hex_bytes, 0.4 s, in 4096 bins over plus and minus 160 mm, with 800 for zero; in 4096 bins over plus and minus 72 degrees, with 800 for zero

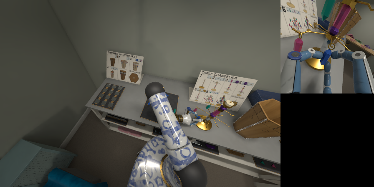R 451 689 290, 99 14 4, 4 6 -100, 24, tips 0 -21 132, 17 9 133, -17 10 132. Base. Head 20 52. Camera 1608, 0 79 61, 100 0 0

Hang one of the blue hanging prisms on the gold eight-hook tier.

7A580F8CA8058D17FDD80800800800800800800800800800800800800800800
